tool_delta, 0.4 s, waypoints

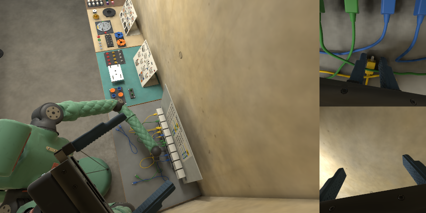R 0 253 50, 76 0 65, 60 36 -71, 110. L 126 1591 306, 9 100 0, 10 -1 -99, 25. Base. Camera 2463, 9 89 45, 100 -10 0

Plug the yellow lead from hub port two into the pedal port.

R500498499500500500500 L477499502500500500500 B500500500
